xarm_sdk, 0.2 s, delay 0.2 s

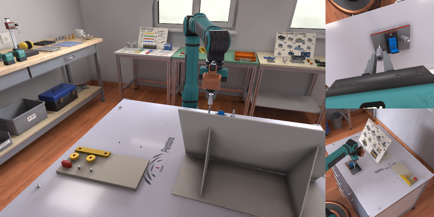R 505 167 142, 0 0 -100, -2 100 0, 19. Base. Camera 1367 232 520, -84 -28 -47, -31 95 0
arm.set_servo_cartesian([505.4, 166.8, 141.6, 179.9, -0.1, -178.7])
arm.set_gripper_position(146)
base.move(0.0, 0.0, 0.0)

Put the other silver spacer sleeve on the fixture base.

arm.set_servo_cartesian([504.7, 166.9, 122.6, 179.9, -0.1, -178.7])
arm.set_gripper_position(68)
